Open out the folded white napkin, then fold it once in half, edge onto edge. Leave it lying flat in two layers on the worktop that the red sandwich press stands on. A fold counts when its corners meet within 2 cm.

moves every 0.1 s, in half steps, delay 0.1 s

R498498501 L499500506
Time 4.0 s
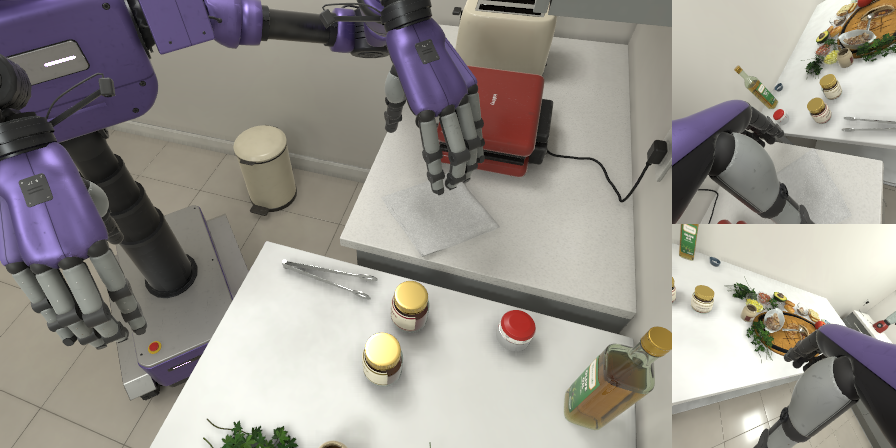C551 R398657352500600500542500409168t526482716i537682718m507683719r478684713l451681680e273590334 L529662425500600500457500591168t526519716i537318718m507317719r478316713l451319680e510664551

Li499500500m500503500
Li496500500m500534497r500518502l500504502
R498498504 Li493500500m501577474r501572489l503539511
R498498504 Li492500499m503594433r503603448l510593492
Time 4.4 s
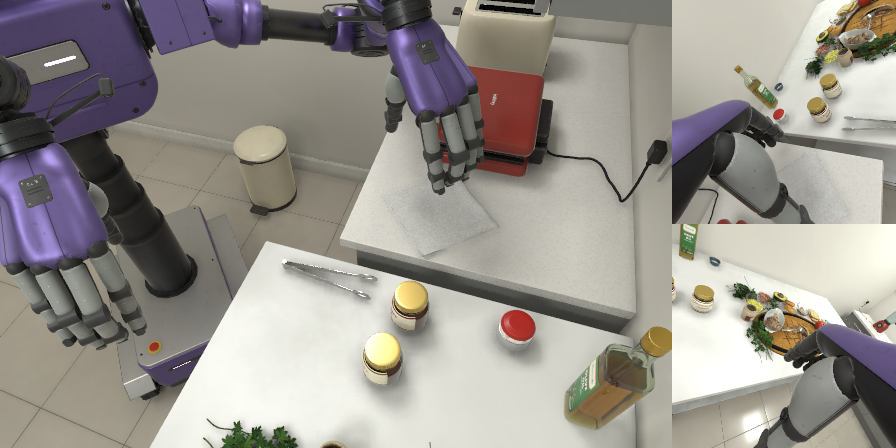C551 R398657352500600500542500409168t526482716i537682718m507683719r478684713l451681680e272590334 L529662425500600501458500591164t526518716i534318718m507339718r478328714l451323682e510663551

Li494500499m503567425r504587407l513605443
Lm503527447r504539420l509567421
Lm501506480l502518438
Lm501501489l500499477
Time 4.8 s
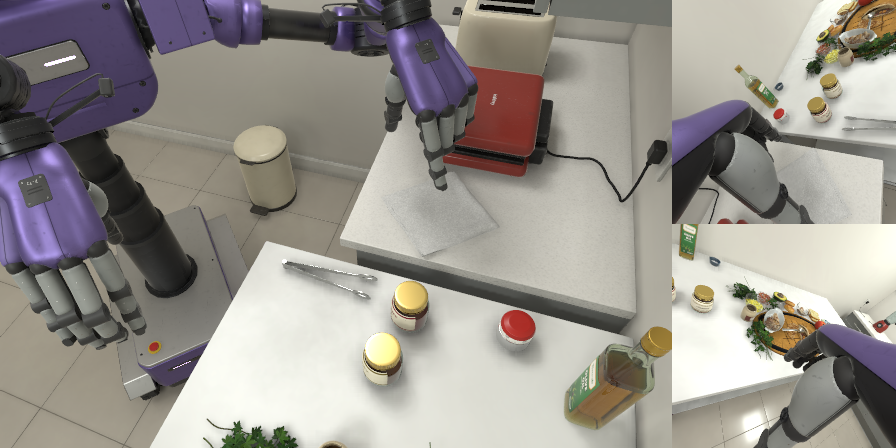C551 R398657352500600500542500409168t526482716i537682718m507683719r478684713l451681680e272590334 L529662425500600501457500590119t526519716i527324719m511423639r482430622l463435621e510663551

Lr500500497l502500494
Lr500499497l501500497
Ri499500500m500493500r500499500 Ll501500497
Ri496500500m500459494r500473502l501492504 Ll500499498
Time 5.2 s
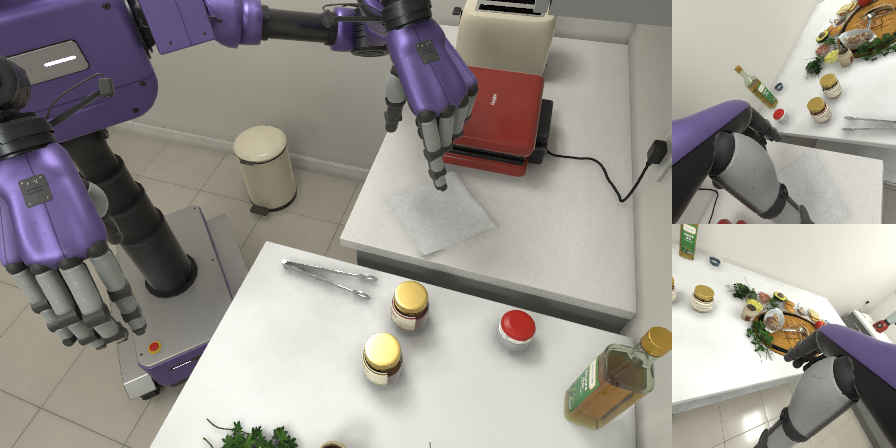C551 R398657352500600500542500409168t526482716i537682718m507683719r478684713l451681680e272590334 L529662425500600500457500591119t526519716i527324719m511424631r483430616l463433607e510663551

Ri492500499m501412463r501425485l503453510 Ll500499498
Ri491500499m503411430r504394436l511400484
Rm504444426r504420408l511399435
Rm503480456r503467424l508443418 Ll501499499
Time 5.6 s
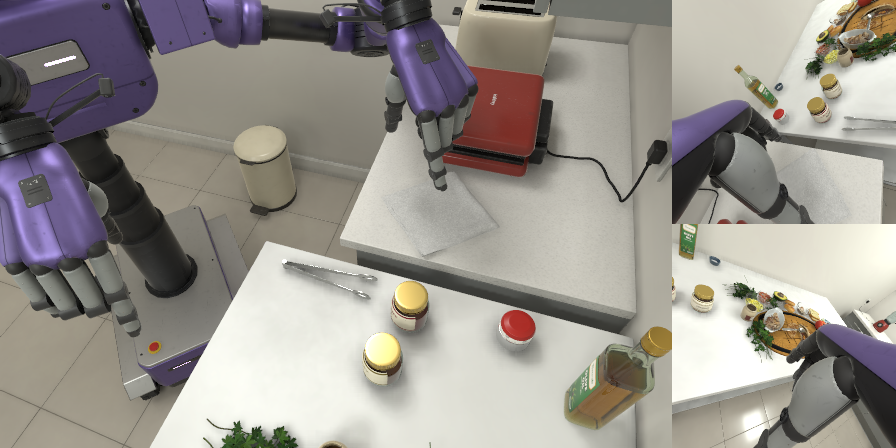C551 R398657352500600500542500409125t526481716i527682717m510582652r481573652l461579663e273590334 L529662425500600500458500591119t526519716i527324719m511424631r483429615l462432605e510663551

Rm501495486r501497466l502487447
Rm500498491l501503480
Rr500500497l501502494
Rt500502501i500491502 Lt500498501i499502500
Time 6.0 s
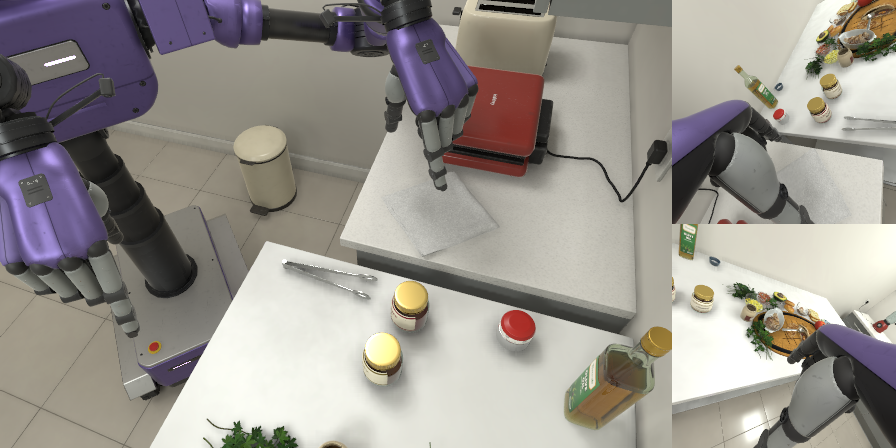C551 R398657352500600500542500409122t526481716i527682717m511577633r482570618l463567608e273590334 L529662425500600500458500591119t526519716i527324719m511424631r483429615l463431604e510663551

Rt500511501i500482502 L496504498500488500500t500490501i499510500
Rt500513502i500483502l500500499 L494510492500472500500t500488502i500509500
Rt500513501i500488500 L495516489499466498500t500487501
Ri500489500 L495516489499464498500i500507499
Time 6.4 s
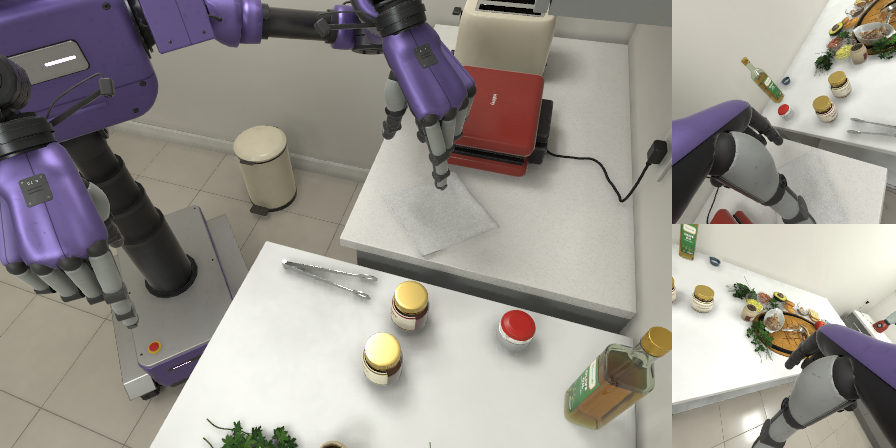C551 R398657352500600500542500409099t527494719i527663720m511576630r482570616l462568605e272590334 L529664423500600501443499582101t527506719i527335720m511424631r483429615l463431604e511660551

Ri500489500 L495516489497466499500i500510499e513474472
Rt500504498i500488500 L497516488499466498500t500495498i500510499e515464476
Rt500511500i500489500 L495516489499466498500t500489500i500511500e514480464
Rt500512500i500489500 L495516489497466499500t500488500i500514500e512500446
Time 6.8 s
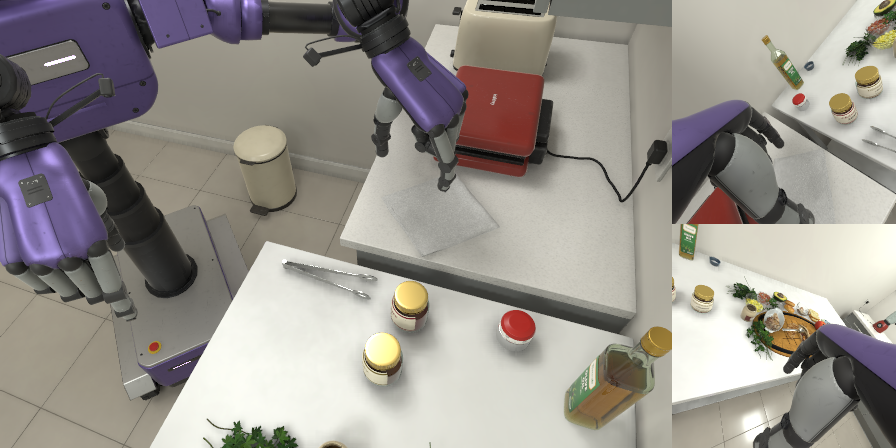C551 R398657352500600500542500409087t527500718i527650720m511576630r482570616l462568605e272590334 L528668420500600502424499565089t527500718i527346719m511424631r483429615l463431604e513654550

Rt500512500i500488500 L494516487496466501500t500488500i500514500e510510433
Rt500511500i500488500 L495516486498468501500t500489500i500512500e510514428
Rt500511500i500488495 L495514486500468500500t500489500i500512499e510514421
Rt500511500i500488487 L495514486500468500500t500489500i500512493e507520418
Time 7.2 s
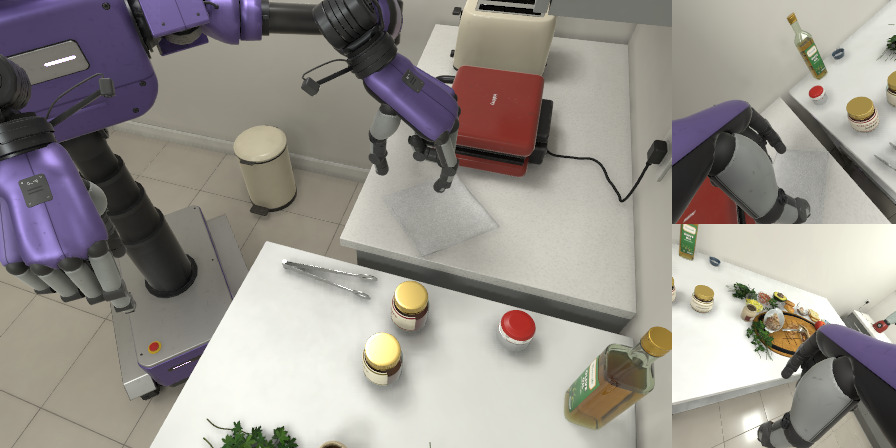C551 R398657352500600500542500409064t527515718i527634719m511576630r482570616l462568605e272590334 L527671416500600500409500543065t527485718i527363719m511424631r483429615l463431604e515652542

Rt500511500i502488481 L495514489500472500500t500489500i500511488e506516426
Rt500511500i502489484 L496510491500478500500t499489500i502512481e505506439
Rt500510498i502491492 L494508492500480500500t500490498i503511486e507486449
Rt500511491i500497498 L496506493500482500500t500490491i502510492e509466460
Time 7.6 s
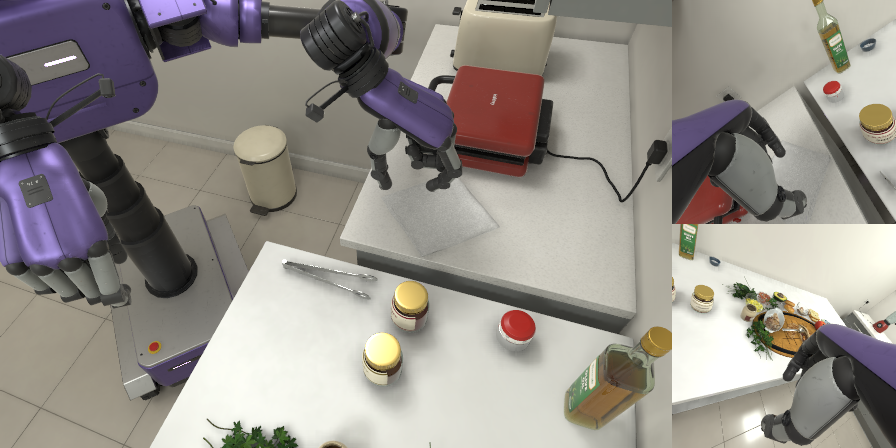C551 R398657352500600500542500409040t527531717i529617699m511576630r482570616l462568605e272590334 L527675413500600500402500520040t526469717i529382700m511424630r483429615l463431604e517649531

Rt501511485i500496499 L498506494500484500500t501489485i500502498e509460467
Rt501511481 L498506494498484501500t501489482i500503500e508462468
Rt501511486 L497506495498484501500t502488486e505462465
Rt501507497 L497506495498484501500t501491493i500502500e506462469
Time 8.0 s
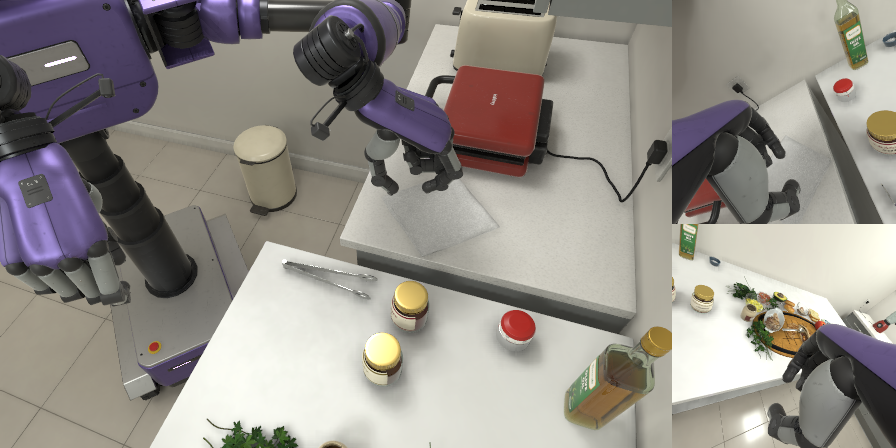C551 R398657352500600500542500409025t528544700i529615698m511576630r482570616l462568605e272590334 L526676411501600500400501508025t528456700i529386698m511424630r483429615l463431604e518642529

Rt499504504i501491497m500500497r500501497l501500497 L497504495498486501500t500497502i501505498m500500498r500500499l500500499e505460468
Rt500495504i500499500m500501500r500501500l501500500 L498506497499486503500t499506504i500501499m499500500r500501500l500501500e504462466
Rt501499496m500500501 L498504494499484503500t500502499l500501500e503462462
Rt501501494r500500502 L498504494498482501500t501498496r500500501l501500500e501460456
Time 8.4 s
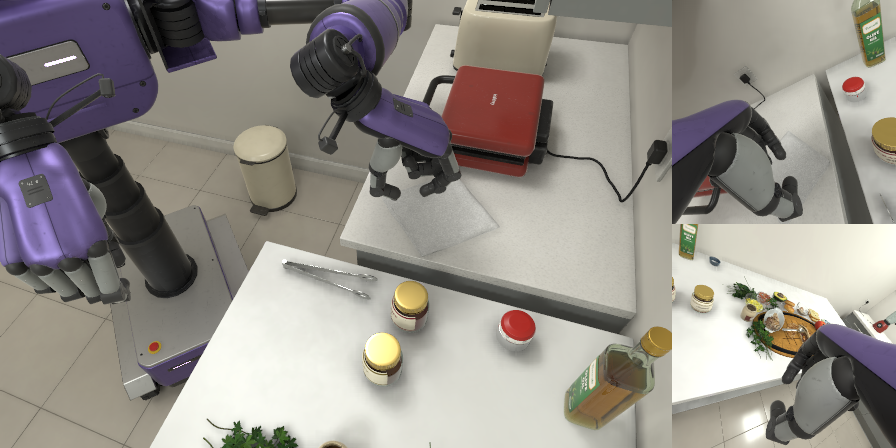C551 R398657352500600500542500409022t528546701i530611697m511576628r482570614l463568604e273590334 L526678410500600500400500495022t528455700i530389697m511424629r483430615l463432604e519632526

Rt501504496m500500501 L496506493500480500500i500499501e501456451
Rt500503499 L496508493500480500500t501497499e499456445
L497508492500478500500t501497500e500458442
Re499516496 L497512492500472500500e495452436
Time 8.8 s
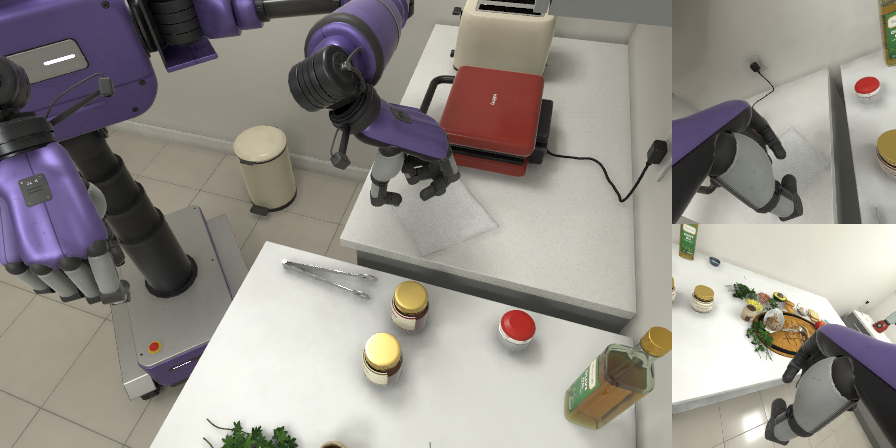C551 R398658352500600500542500409019t529550696i529613698m511576630r482570616l463568605e272590334 L526681408500600500403500477018t529450696i530387698m511424630r483430615l463432604e519620520

Rt500501500 L496514491500470500500t500498500e493448432
L496520491503476501500e492460435
L496524491503484501500e494474444
L498534497e494482456
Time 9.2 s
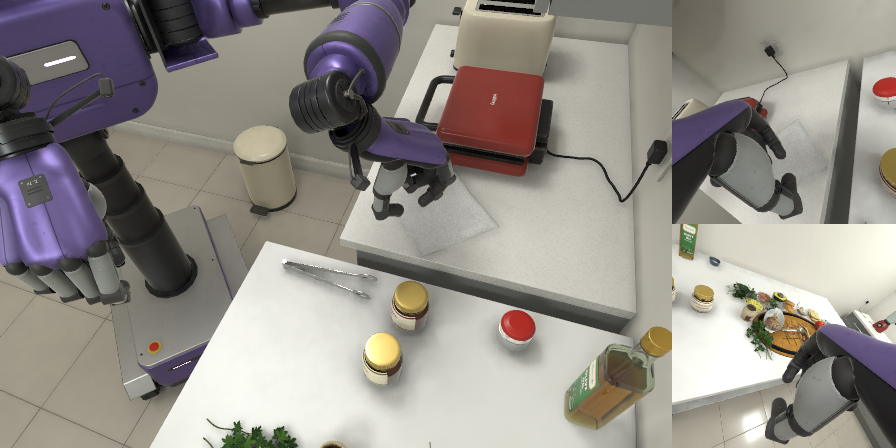C551 R398657352500600500542500409018t529550696i529613698m511576630r482570616l463568605e272589334 L525685406500600500409500460017t529448696i530387698m511424630r483430615l463432604e518612513

L499540498500500500500e495484467
L498540501e495488472
L498536501e498498475
L499520503
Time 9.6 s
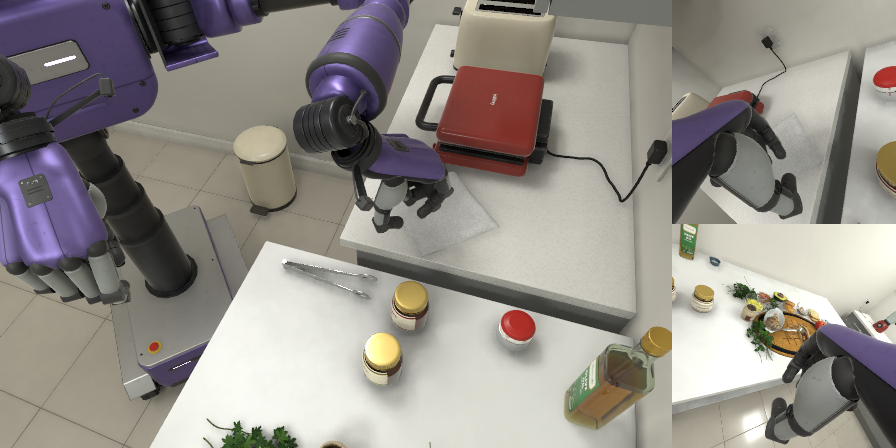C551 R398657352500600500542500409018t529551696i529613698m511576630r482570616l463568605e272589334 L525694405500600500409500458016t529448696i530387698m511424630r483430616l463432604e517609510

L498504504
hold
hold
hold
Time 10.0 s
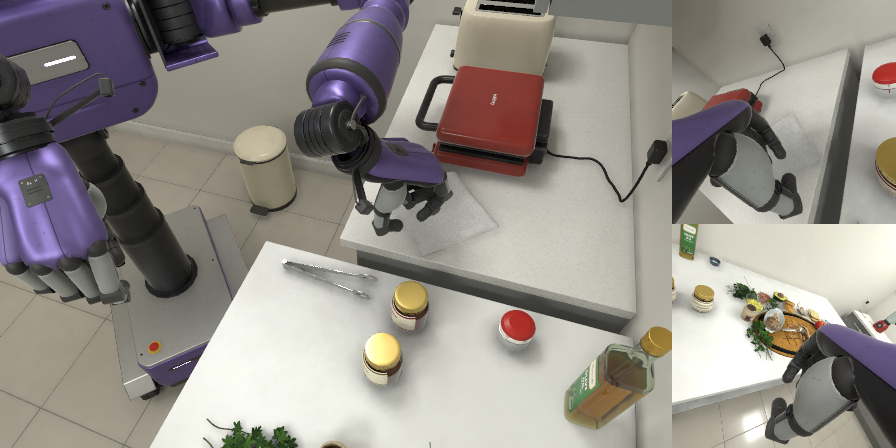C551 R398657352500600500542500409018t529551696i529613698m511576630r482570616l463568605e272589334 L525696405500600500409500458016t529448696i530387698m511424630r483430615l463432604e517609510

hold
R498498504
hold
R498496504
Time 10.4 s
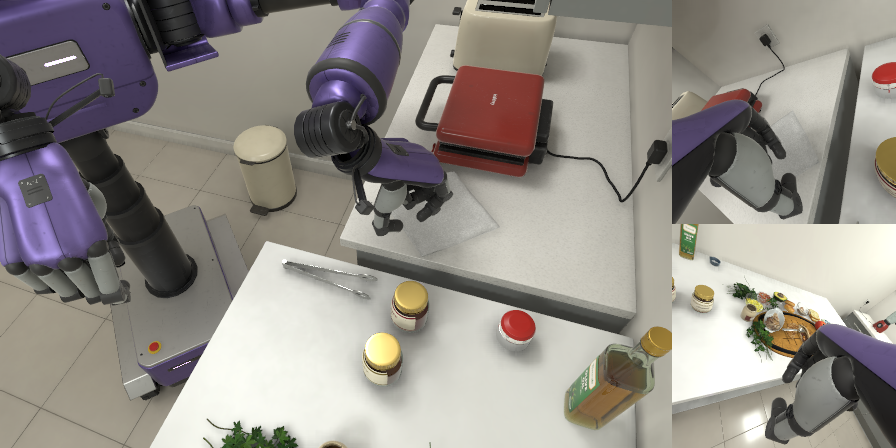C551 R398657352500600500542500409018t529551696i529613698m511576630r482570616l463568605e272590334 L525696405500600500409500458016t529448696i530387698m510424630r483430615l463432604e517609510

hold
hold
L501502502
L514528495504500492500
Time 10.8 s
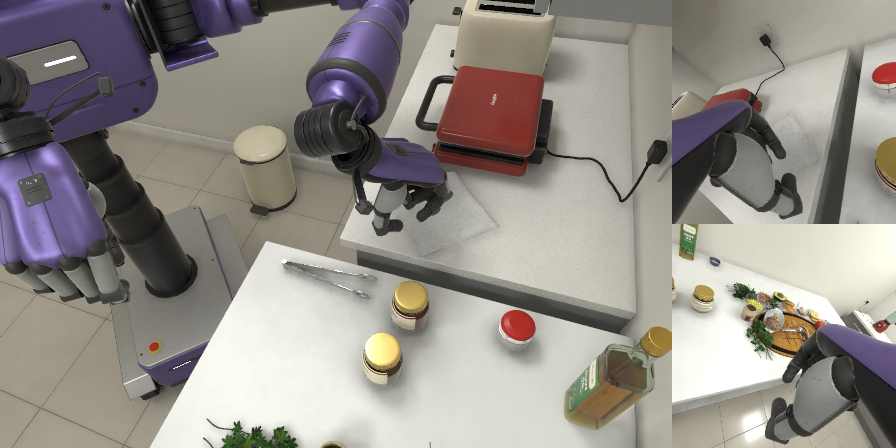C551 R398657352500600500542500409018t529551696i529613698m511576630r482570616l463568605e272589334 L525696405500600500409500458016t529448696i530387698m511424630r483430615l463432604e517609510

L527558489508500483500
L525566488508498483500
L517552493504500488500e492514438
L507532500500500493500
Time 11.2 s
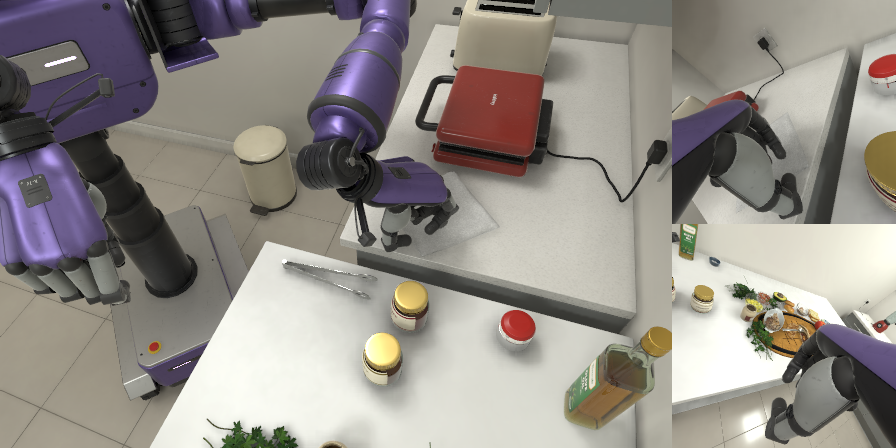C551 R398658352500600500542500409018t529551696i529613698m511576630r482570616l463568605e272590334 L531708403510599506410511458016t529448696i530387698m510424630r483430616l463432604e517612501

L501520502
L499520503
L499522503
L501518504
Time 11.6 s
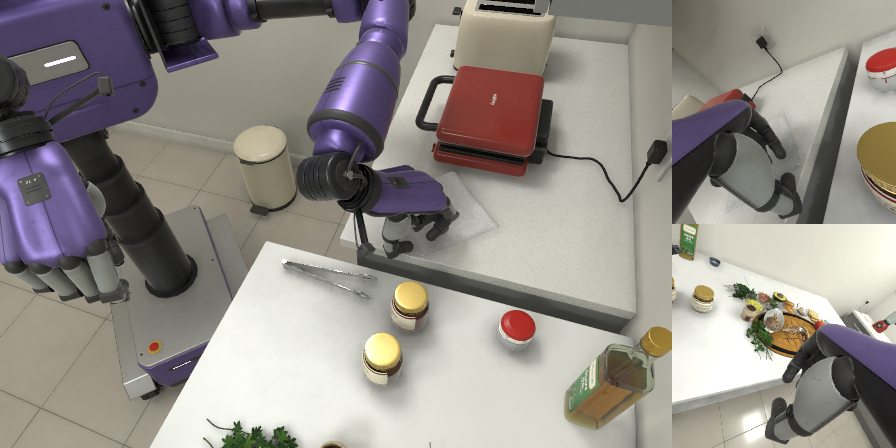C551 R398657352500600500542500409018t529551696i529613698m511576630r482570616l463568605e272589334 L531711402511599505410512458015t529447694i530387698m510424630r483430616l463432604e517613501

Lt501502502
Lt501503503
hold
Lt501503504i499501500
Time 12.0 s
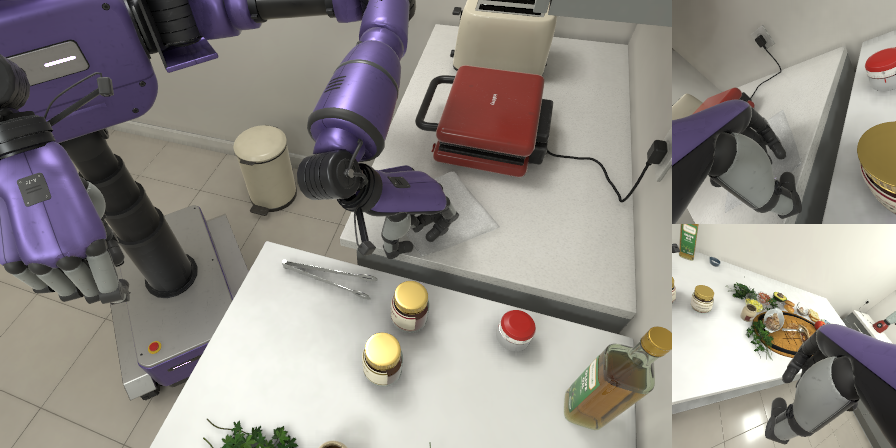C551 R398657352500600500542500409018t529551696i529613698m511576630r482570616l463568605e272590334 L531711402510599504410511458015t529447694i530387698m510424630r483430616l463432604e517613502

L506508498
L509502492502500499500t501504504i499501499
L513506491500500507500t503504504
L514514495496500515500
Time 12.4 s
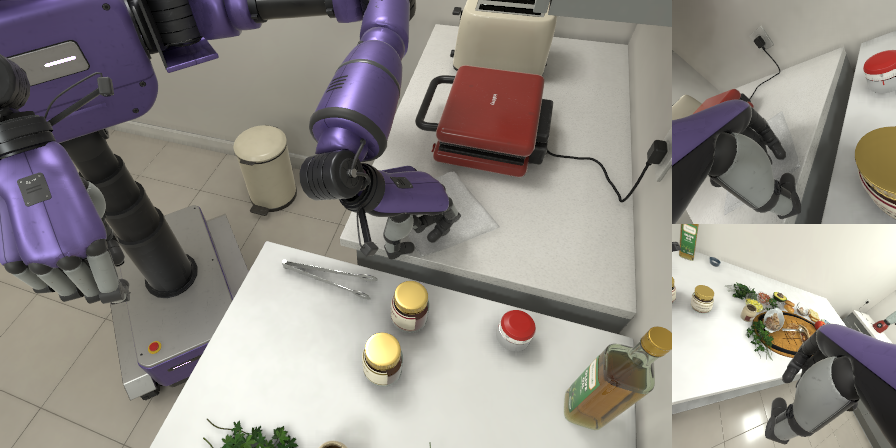C551 R398657352500600500542500409018t529551696i529613698m511576630r482570616l463568605e272590334 L532711401509600504409510459015t527447696i529388698m511424630r483430616l463432604e517613501

L510514501
Lt504503502
Li500499501
L503512501502498499500t505502502
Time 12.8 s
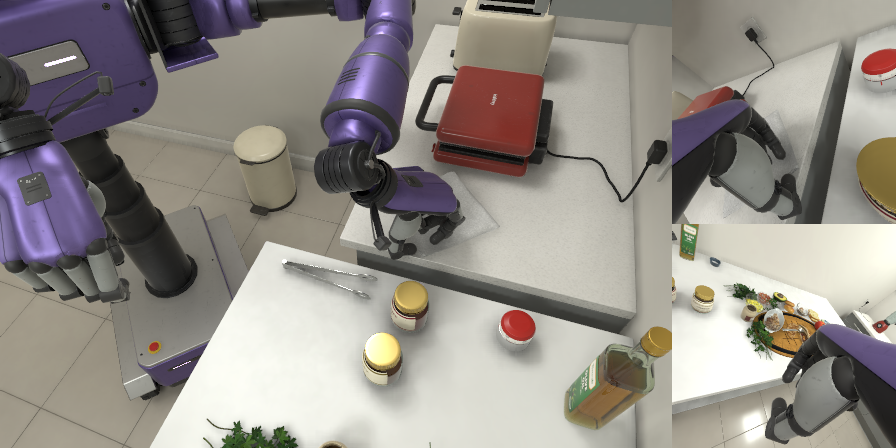C551 R398657352500600500542500409018t529551696i529613698m511576630r482570616l463568605e272590334 L533711400502600501409503459016t528449696i530388697m511424630r483430616l463432604e517614504

L502512503
hold
Lt501497500i500503501
L502512503499500503500t500495500i500504501
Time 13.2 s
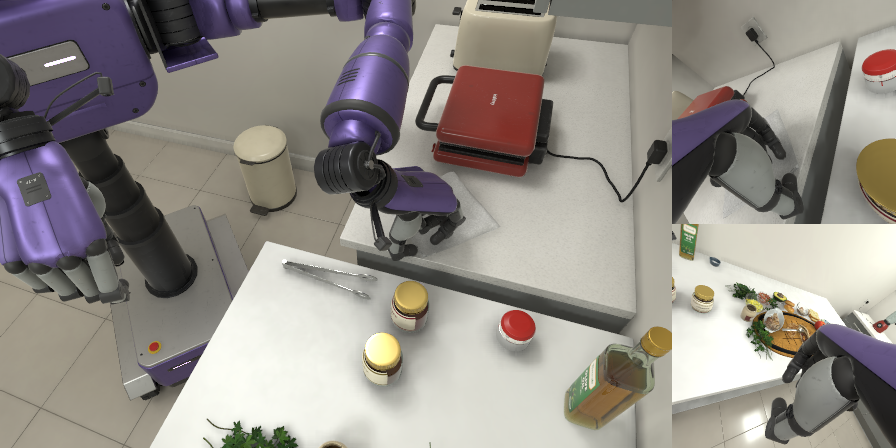C551 R398657352500600500542500409018t529551696i529613698m511576630r482570616l463568605e272590334 L533711400503600501409503458016t530449696i530388697m511424630r483430616l463432604e517614504

L502512503497500507500t499495500
L503510505t499496499i500503501
L502510506501498504500t499497499i499498501
L501510504
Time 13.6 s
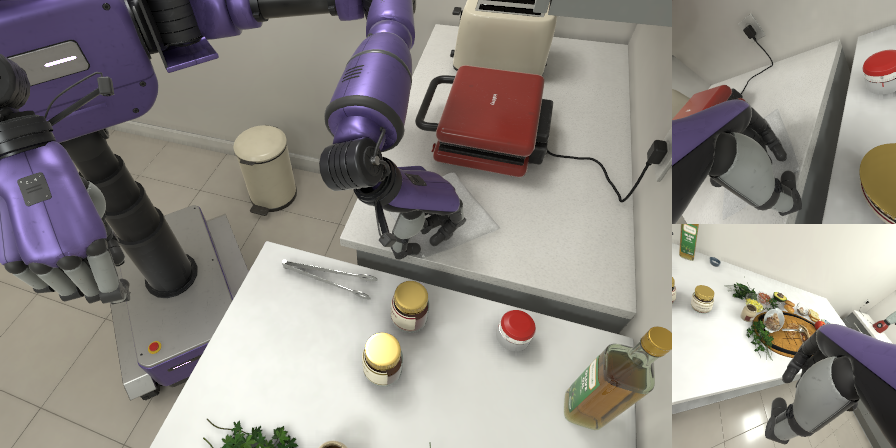C551 R398657352500600500542500409018t529551696i529613698m511576630r482570616l463568605e272590334 L534711400500600500409500458008t530443696i531394696m511424630r483430616l463432604e518614506

L503510505501500502500t500498500
Lt500497500
L504508507
L504508507t500497501
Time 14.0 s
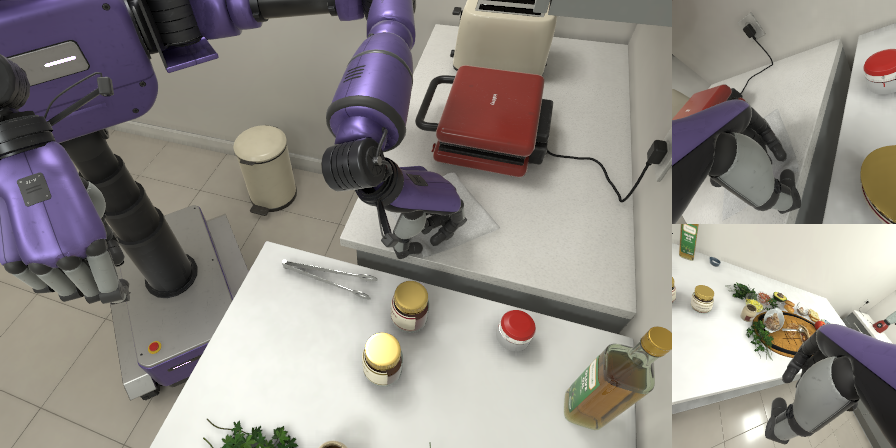C551 R398657352500600500542500409018t529551696i529613698m511576630r482570616l463568605e272590334 L534712401500600500409500458006t530441695i531394695m511424630r483430616l463432604e518615506

L504508507t500497501
L506508508t500497500
L507510507t500497500
L507510507
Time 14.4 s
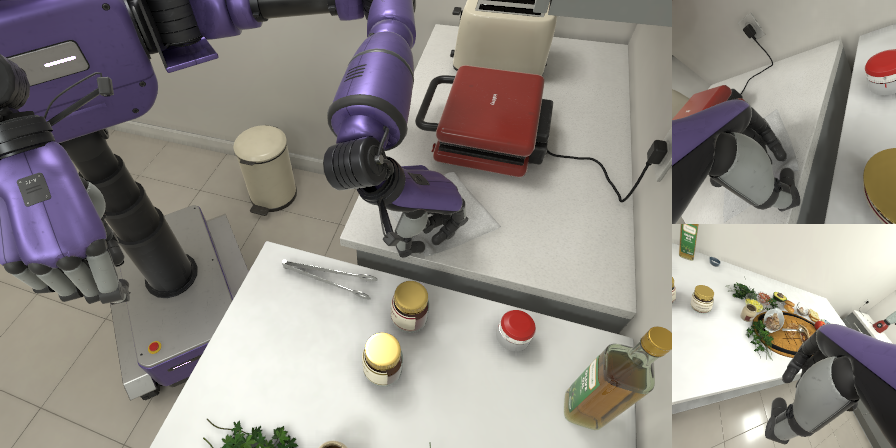C551 R398657352500600500542500409018t529551696i529613698m511576630r482570616l463568605e272590334 L535712401500600500409500458003t530438696i531393695m511424630r483430616l463432604e518615507

L506508508t500498500
L504508507t500498500
L504508507e497496473
L504508507t500498500e497496473
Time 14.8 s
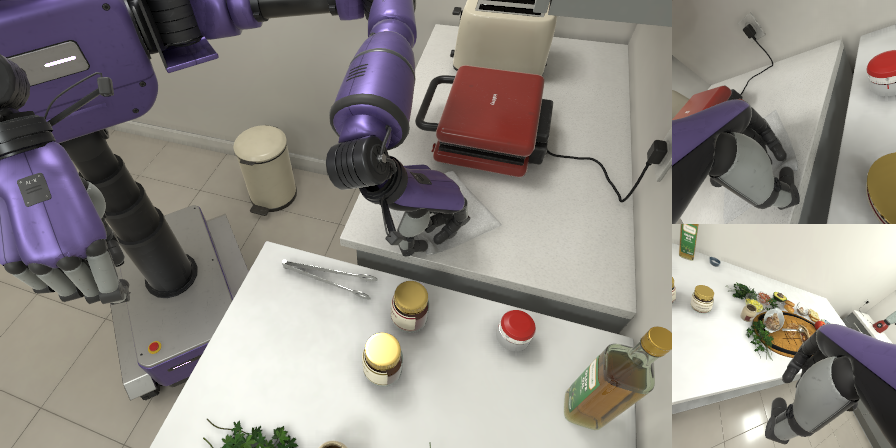C551 R398657352500600500542500409018t529551696i529613698m511576630r482570616l463568605e272590334 L536712401500600500409500458001t530436695i531394695m511424630r483430616l463432604e518615508

L504508507e498504475
L504508507t500498500
hold
Lt500498500
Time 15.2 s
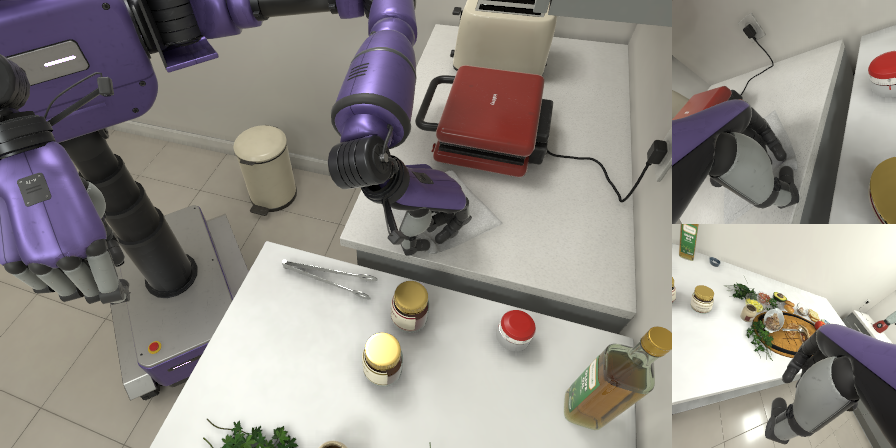C551 R398657352500600500542500409018t529551696i529613698m511576630r482570616l463568605e272589334 L537712402500600500409500458000t530434695i531393695m511424630r483430616l463432604e518614508

hold
Lt500498500
L501496504
L502484506
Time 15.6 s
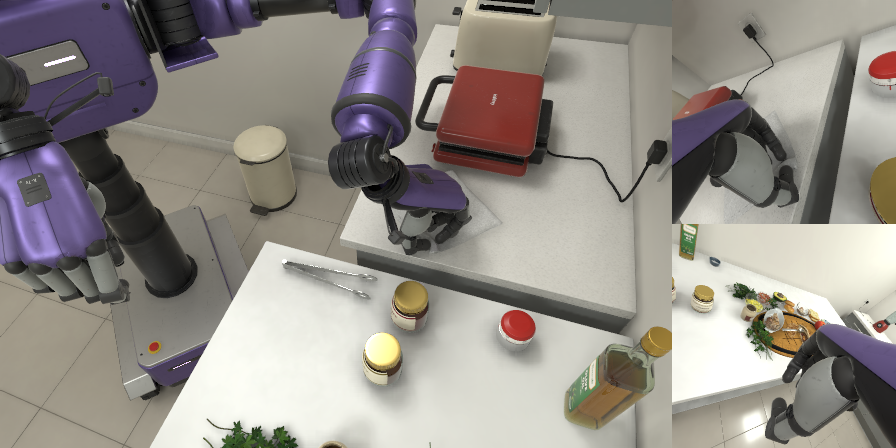C551 R398657352500600500542500409018t529551696i529613698m511576630r482570616l463568605e272589334 L537712402500600500409500458000t530433695i531393695m511424630r483430616l463432604e518614508

L509474506501502502500t499498500
L519468507502506499500t499498500
L524466508501508497500t500498500
L526470509501506497500t500498500
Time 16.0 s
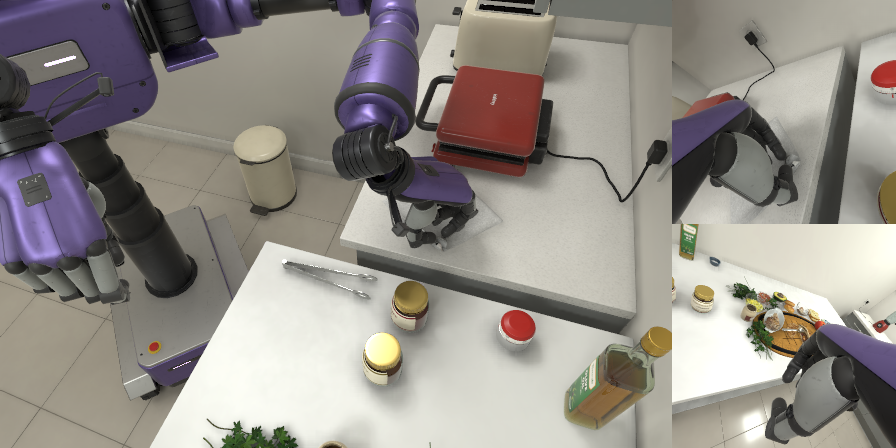C551 R398657352500600500542500409018t529551696i529613698m511576630r482570616l463568605e272589334 L540706403500600501408500461000t529431696i530390697m511424630r483430616l463432604e518613510

L516480506
L505492504t500498500
Lt500498500
Lt500498500
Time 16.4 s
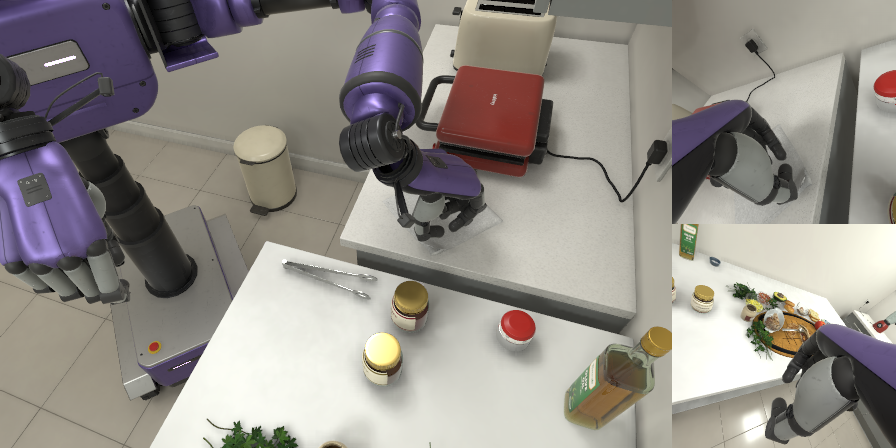C551 R398657352500600500542500409018t529551696i529613698m511576630r482570616l463568605e272589334 L543703403500600501407501463000t529429696i530390698m511424630r483430616l463432604e518612513

Lt500497500
Lt500497500
Lt500500499i500501500
Lt500497498i500505499m500500497r500500497l500500498
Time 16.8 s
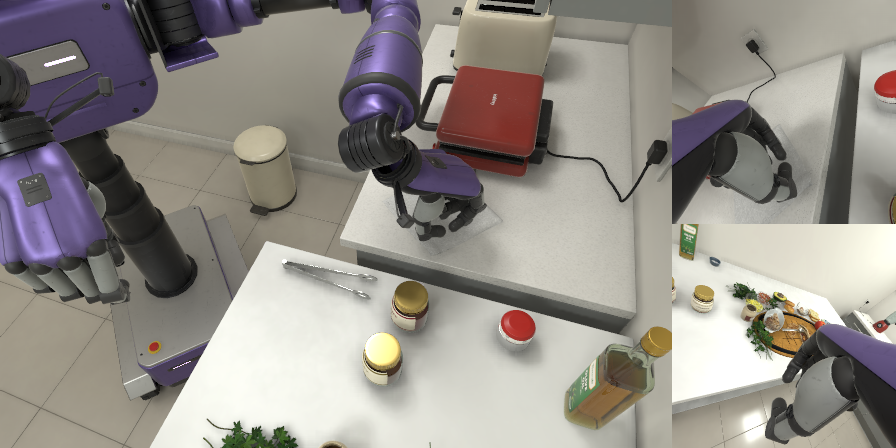C551 R398657352500600500542500409018t529551696i529613698m511576630r482570616l463568605e272589334 L543703403501600501407501462000t530426696i530390698m511424630r483430616l463432604e518612512

Lt500502500i500502500m500499500r499500500l500500501
Li501504501m500500501r500500501l500500501
Li501504501m499500502
Li501505500
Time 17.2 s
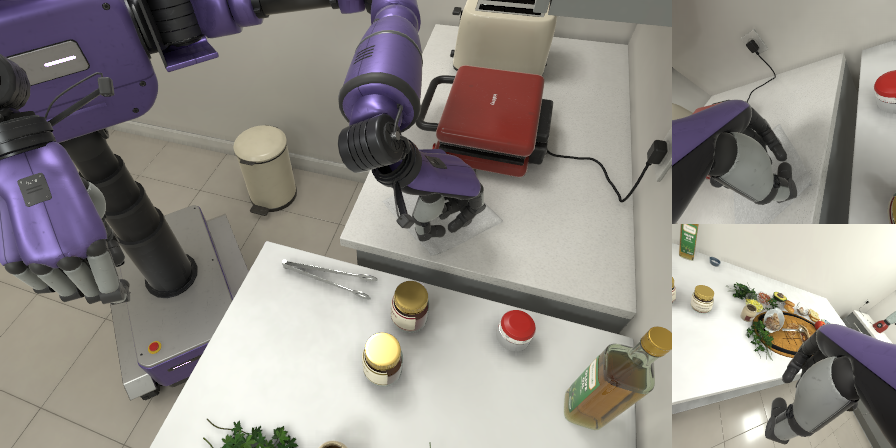C551 R398657352500600500542500409018t529551696i529613698m511576630r482570616l463568605e272589334 L543703403501600501407501462000t529427695i531393698m511424630r483430616l463432605e518612512

Li501506499
L496498501500498500500t500512500i500501499
L486502493501488497500t500515500i500497500
L477510487502480496500e490496417
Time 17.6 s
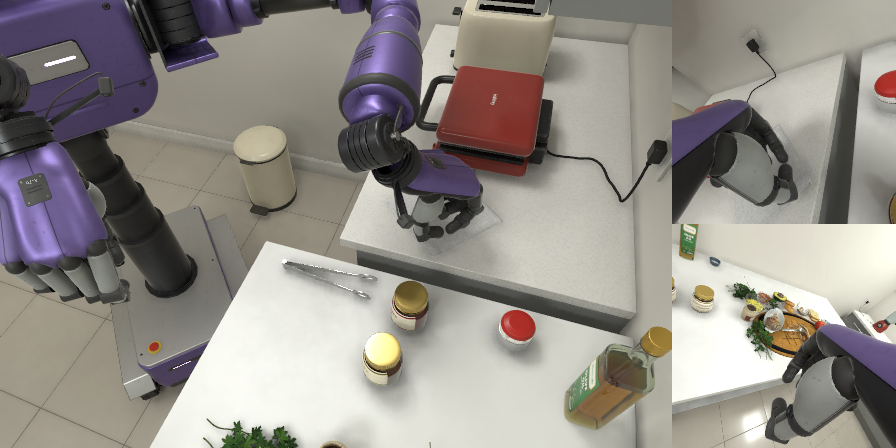C551 R398657352500600500542500409018t529551696i529613698m511576630r482570616l463568605e272589334 L543703403501600501408501461000t529433695i532398698m510424630r483430616l463432605e518612512

L479522487502484496500
L491528494503492498500
L497528502i500499500
L499524503
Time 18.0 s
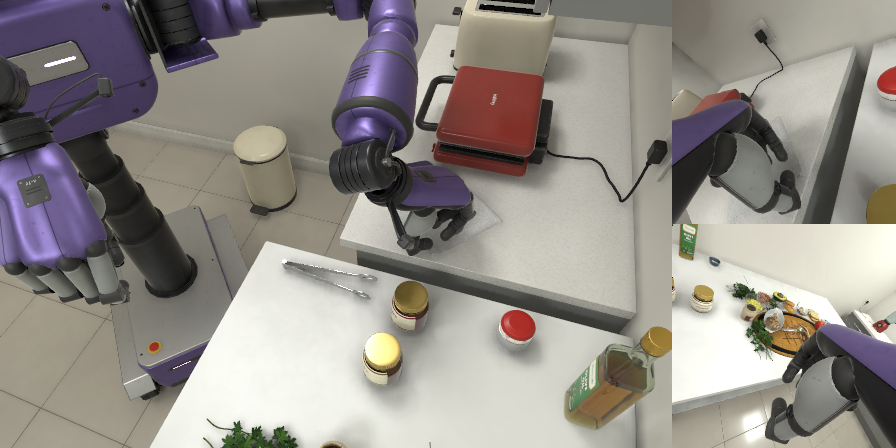C551 R398657352500600500542500409018t529551696i529613698m511576630r482570616l463568605e272590334 L540708401503600503413504452007t529443695i532394698m510424630r483430616l463432605e517613503

hold
hold
L498498504i499500500
hold
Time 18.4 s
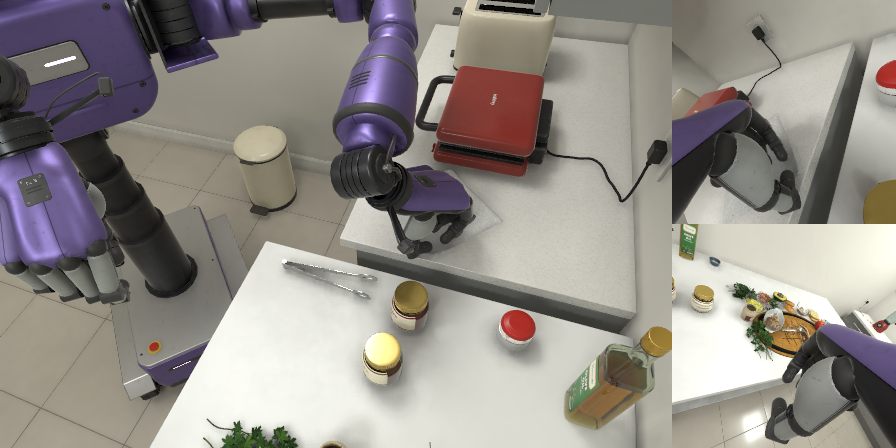C551 R398657352500600500542500409018t529551696i529613698m511576630r482570616l463568605e272589334 L540711401503600503412504452007t529442695i532394698m510424630r483430616l463432605e517614503

Li499500500m501500500
Lt500499501i499501500
L499498503498500501500t500495500i500505500
L501500502i500505500
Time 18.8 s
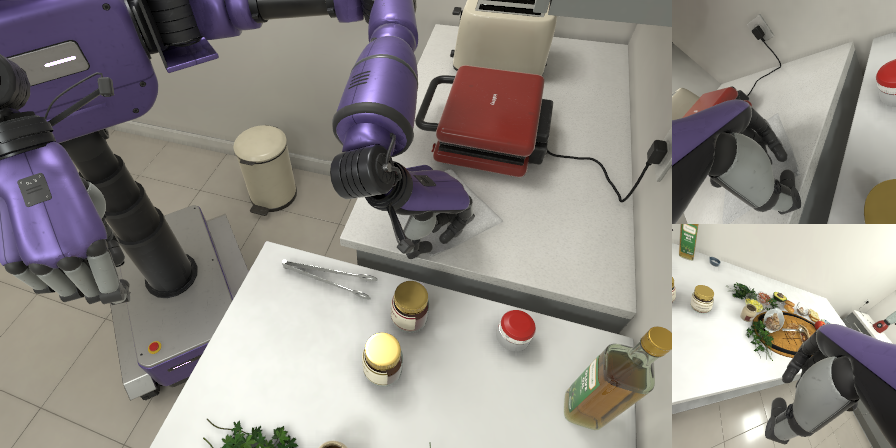C551 R398657352500600500542500409018t529551696i529613698m511576630r482570616l463568605e272590334 L540711401503600502412503452005t530441696i531395698m511424630r483430616l463432605e517614503

L502500503t500496500i500505500
Li500505500
L502500503t500498500i500505500
L503500505t500498500i501505500
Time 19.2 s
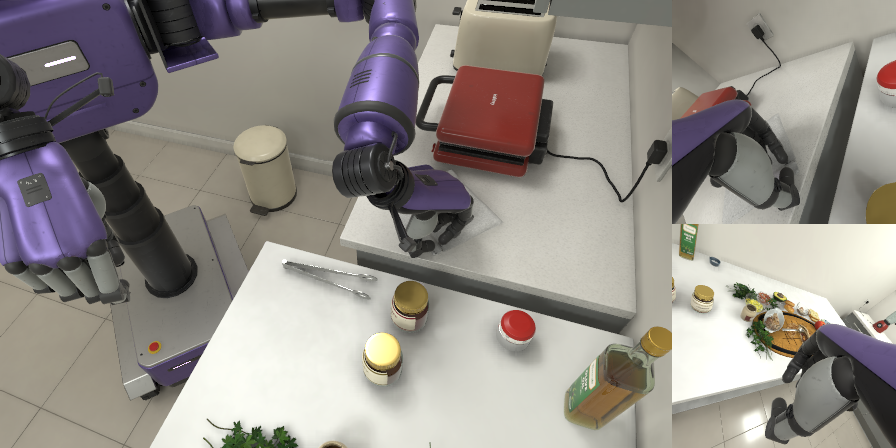C551 R398657352500600500542500409018t529551696i529613698m511576630r482570616l463568605e272589334 L540711401502600502412503452000t530437696i531400698m511424630r483430616l463432605e517614504

L504500507t500497500i501505500
L503500505t500497500i501505500
L503500505t500496500i500505500
L503500505t500496500i500505500
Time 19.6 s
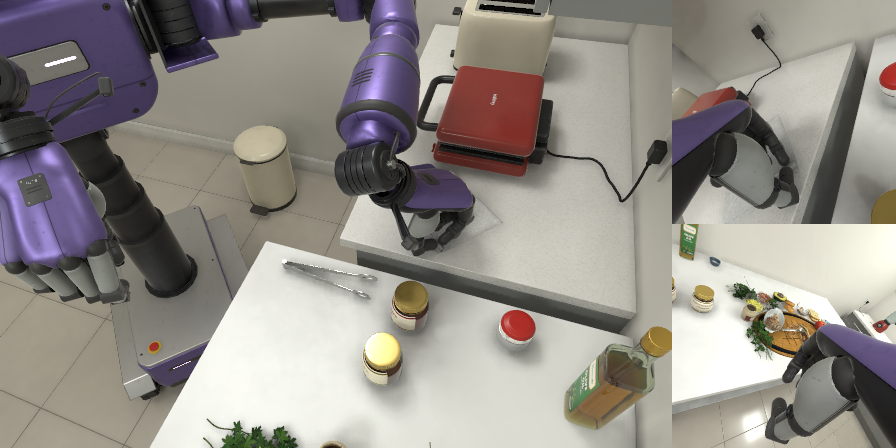C551 R398657352500600500542500409018t529551696i529613698m511576630r482570616l463568605e272590334 L541711402503600502412503452000t529435696i532405698m511424630r483430616l463432605e517614505

L503500505t500500499i500501500
L503500505t500496498i500504498m500499499r500500499l501500499
Lt501493497i501507496m500500495r500500495l501499495
Lt501491497i501508496m500501494
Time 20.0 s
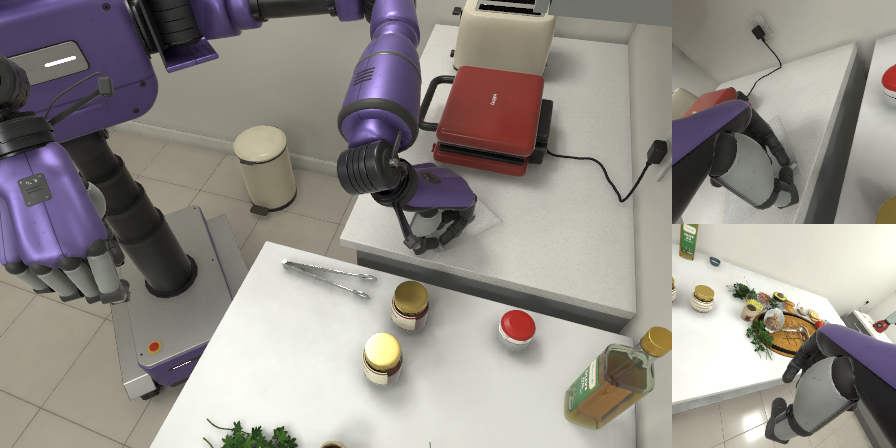C551 R398657352500600500542500409018t529551696i529613698m511576630r482570616l463568605e272590334 L542711402503600502412503452000t529434695i532407698m511424629r483430615l463432604e518614505

Lm500500494r500500495l501499495
Lm500500494r500500495l501499496
Lm500500494r500499495l501499496
L499492503m500500495r500499495l501499496
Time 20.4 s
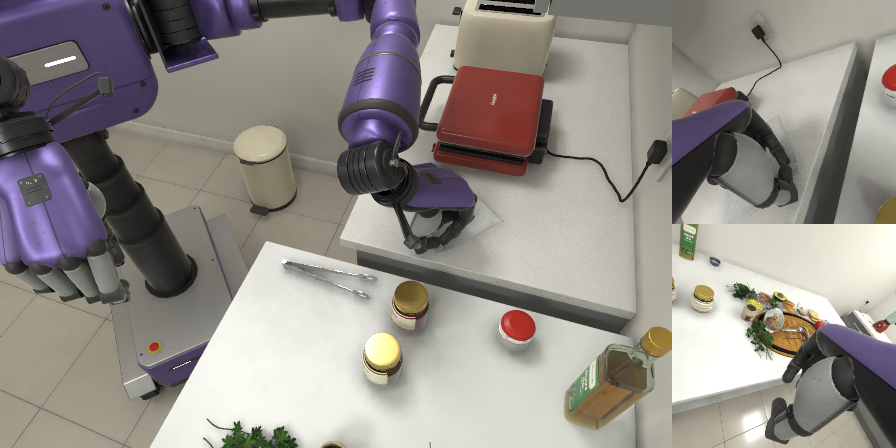C551 R398657352500600500542500409018t529551696i529613698m511576630r482570616l463568605e272590334 L542711402503600502412503452000t529432695i532408697m511424620r483429607l463430597e518614505

L501478502m500500495r499499495l500499496
L509468503498502501500m500500495r499499495l500499496e497490481
L522464507499506503500i501506497m500500495r499499495l500499496e497484488
L533466509499510503500m500499496r500498496l500499497e499492498
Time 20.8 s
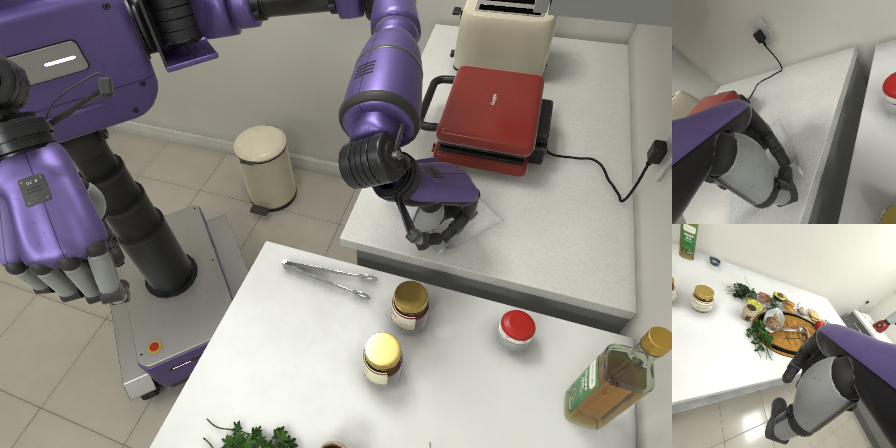C551 R398657352500600500542500409018t529551696i529614698m511576630r482570616l463568605e272589334 L544706402502600501412503453000t529432695i532408697m512424614r483429602l462428592e518613506

L537470509498512501500m500498497l500499497e500500500
L526476507498508501500m500498498r500498498l500499498
L509488506m500498498r499497499
Lr499497499
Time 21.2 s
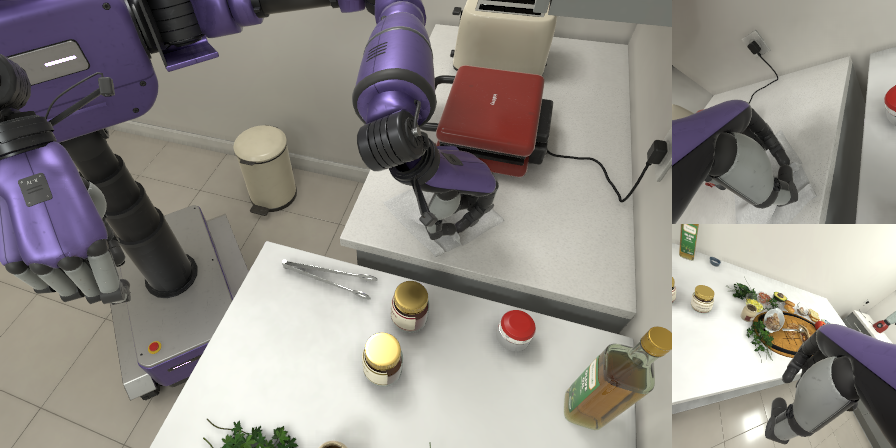C551 R398657352500600500542500409018t529551696i529614698m511576630r482570616l463568605e272589334 L550701404499600502409500459000t529432695i532408697m512422610r483427598l462427589e518611512

L498500501499500496500
hold
hold
hold
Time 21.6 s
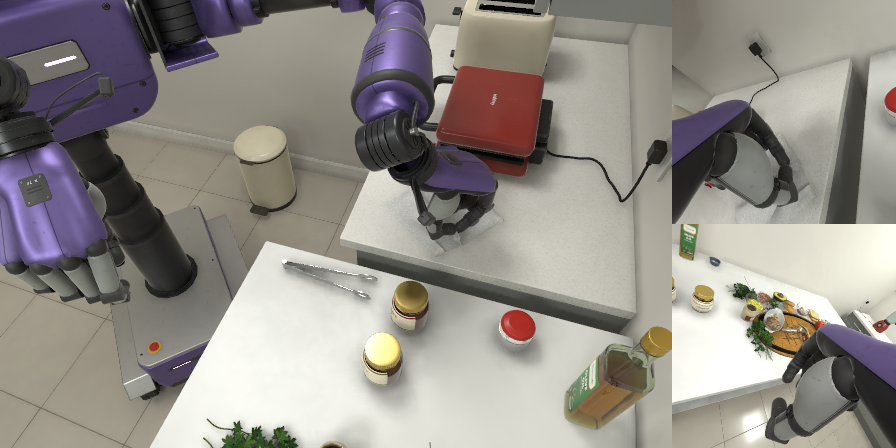C551 R398657352500600500542500409018t529551696i529614698m511576630r482570616l463568605e272589334 L550701404501600501409502459000t529432695i532408697m512421609r482425598l461427589e518611512

hold
hold
hold
hold
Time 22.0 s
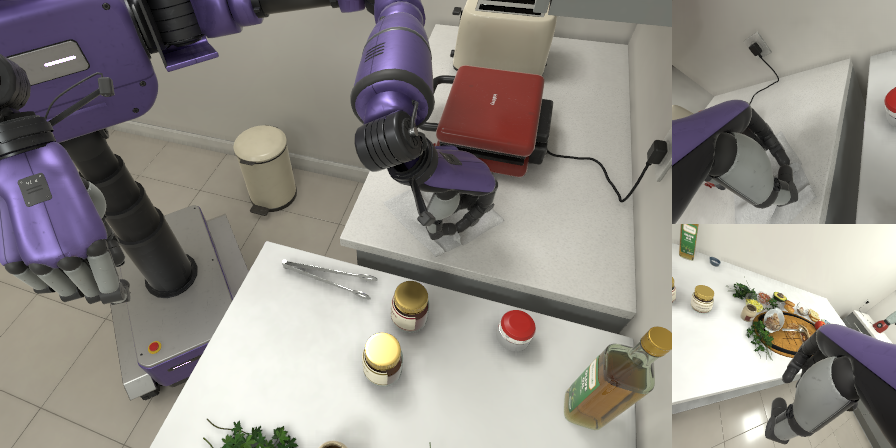C551 R398657352500600500542500409018t529551696i529614698m511576630r482570616l463568605e272589334 L550701403501600501409502459000t529432695i532408697m512421609r482425598l461427589e518611512

hold
hold
hold
hold
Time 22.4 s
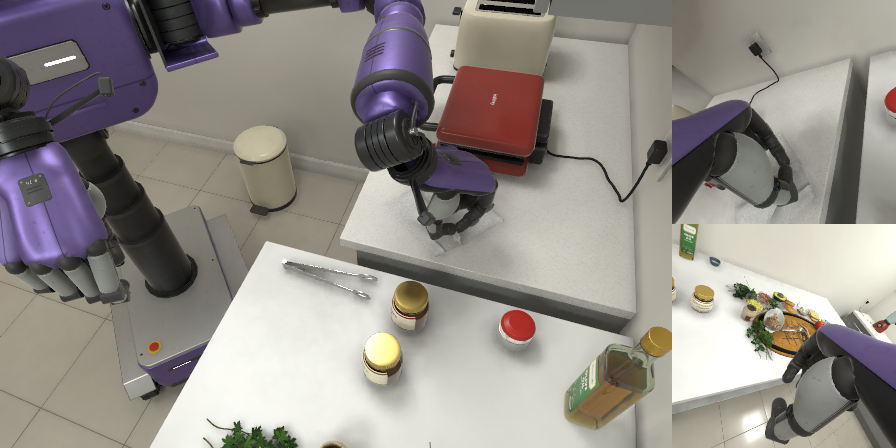C551 R398657352500600500542500409018t529551696i529614698m511576630r482570616l463568605e272589334 L550701403501600501409502459000t529432695i532408697m512421609r482425598l461427589e518611512

hold
hold
hold
hold
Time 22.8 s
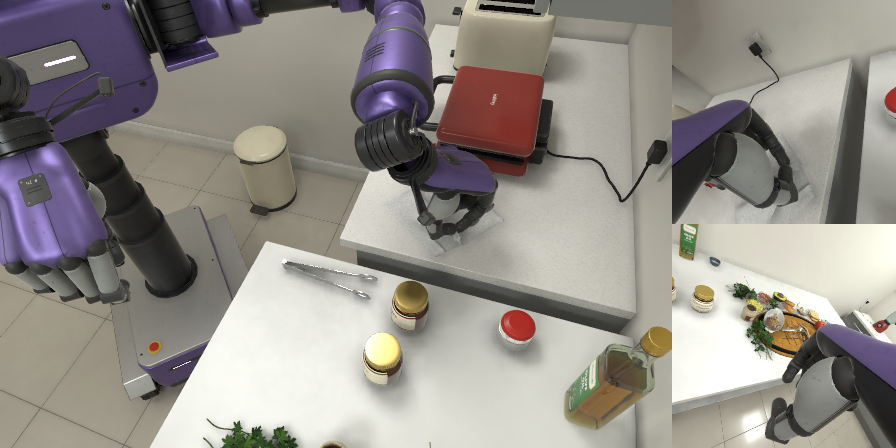C551 R398657352500600500542500409018t529551696i529614698m511576630r482570616l463568605e272589334 L550701403501600501409502459000t529432695i532408697m512421609r482425598l461427589e518611512

hold
hold
L499492503500502500500
L507468507502514496500
